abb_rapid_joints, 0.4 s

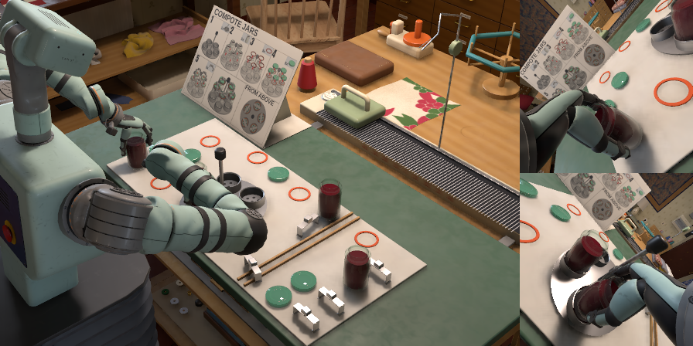R joints 63 18 -71 107 62 -118 125, 414 54 75, 0 0 -100, 100 9 0, 51, tips 13 8 104, 18 71 105, 3 71 105. L joints 72 94 -102 124 37 -43 99, 420 360 70, 0 0 -100, -100 -1 0, 68, tips 13 2 105, 18 -79 105, 3 -80 105. Torso joints 261. Base. Camera -345 -1130 1195, 50 63 -60, 77 -63 -1
T_ROB_R: MoveAbsJ [62.7,18.4,-70.7,107.1,61.5,-117.9,125.3], vmax, fine, tool0;
T_ROB_R: g_MoveTo 50.6;
T_ROB_R: Set_thumb [13.1,7.5,104.4];
T_ROB_R: Set_index [17.8,70.8,105.2];
T_ROB_R: Set_middle [3.5,70.6,105.1];
T_ROB_L: MoveAbsJ [72.0,93.5,-101.9,124.3,36.8,-43.0,98.6], vmax, fine, tool0;
T_ROB_L: g_MoveTo 68.4;
T_ROB_L: Set_thumb [12.7,1.6,104.7];
T_ROB_L: Set_index [17.6,-79.0,105.3];
T_ROB_L: Set_middle [3.4,-79.8,105.1];
Set_torso [260.9];
Set_base [0.0,0.0,0.0];

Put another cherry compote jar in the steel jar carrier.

T_ROB_R: MoveAbsJ [64.4,18.5,-69.0,108.4,65.3,-121.1,126.7], vmax, fine, tool0;
T_ROB_R: g_MoveTo 56.8;
T_ROB_R: Set_thumb [13.3,4.1,104.4];
T_ROB_R: Set_index [17.7,74.6,105.3];
T_ROB_R: Set_middle [3.5,74.5,105.2];
T_ROB_L: MoveAbsJ [72.2,93.8,-101.9,124.5,37.0,-43.1,98.4], vmax, fine, tool0;
T_ROB_L: g_MoveTo 37.7;
T_ROB_L: Set_thumb [12.7,-11.0,104.7];
T_ROB_L: Set_index [17.7,-69.8,105.3];
T_ROB_L: Set_middle [3.4,-68.8,105.2];
Set_torso [259.8];
Set_base [0.2,-0.2,0.0];
